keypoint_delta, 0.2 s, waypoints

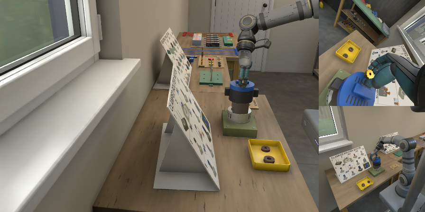R 308 368 1042, 0 100 1, -36 1 -93, 30, tips 13 18 104, 18 60 106, 3 61 105. Base. Camera 575, 0 40 91, 100 1 0

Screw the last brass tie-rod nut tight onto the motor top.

R501500503468501504529500491t500500500i500500500m500501500 B500500500
